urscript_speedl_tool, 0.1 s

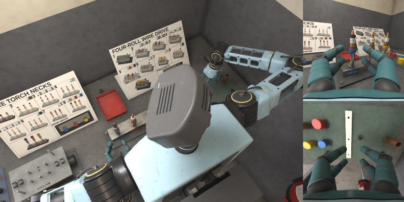R 274 949 660, -1 100 0, 85 1 53, 30, tips 18 -23 131, 19 23 131, -19 23 131, -19 -23 131. L -172 959 336, -11 -22 97, 99 0 11, 42, tips 19 29 131, 19 -30 132, -19 -29 131, -19 29 131. Base. Camera 1079, -2 86 50, 100 2 0

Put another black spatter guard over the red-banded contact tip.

speedl(in_tool([-0.004, 0.034, 0.171, 0.00, 0.00, 0.00]), a=5) # right
rq_move(187) # right
set_thumb([0.000, 0.000, 0.000]) # right
set_index([0.000, 0.000, 0.000]) # right
set_middle([0.000, 0.000, 0.000]) # right
set_ring([0.000, 0.000, 0.000]) # right
speedl(in_tool([0.000, 0.000, 0.000, 0.00, 0.00, 0.00]), a=5) # left
rq_move(159) # left
set_thumb([0.000, 0.000, 0.000]) # left
set_index([0.000, 0.000, 0.000]) # left
set_middle([0.000, 0.000, 0.000]) # left
set_ring([0.000, 0.000, 0.000]) # left
set_base([0.000, 0.000, 0.00])
